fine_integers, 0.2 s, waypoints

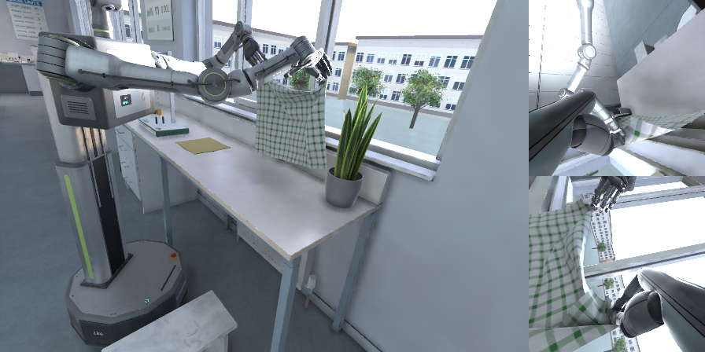R 893 173 1337, 66 47 -58, -22 87 45, 0, tips 17 51 146, 26 57 149, 2 57 150, -15 58 145, -33 59 130. L 603 461 1338, 67 7 -74, 9 98 17, 0, tips 19 -52 148, 26 -61 150, 7 -61 151, -15 -58 144, -33 -60 130. Camera 738 -1000 1380, -4 91 -41, 99 8 9
89268,17272,133739,-354,22759,6615,0,1651,5129,14581,2570,5708,14865,222,5743,14967,-1470,5750,14501,-3278,5948,13028,60318,46143,133820,1806,23993,1626,0,1924,-5209,14789,2593,-6092,14984,723,-6097,15143,-1461,-5763,14425,-3308,-6013,13028

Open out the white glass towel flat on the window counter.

89534,17357,133697,-392,22684,6643,0,2302,8341,12797,2216,3579,13796,562,4551,14283,-1466,5777,14501,-3251,5987,12986,60388,46246,133851,1818,23942,1662,11,2348,-9196,12580,2233,-3562,13746,634,-4537,14288,-1464,-5797,14431,-3295,-6057,12988
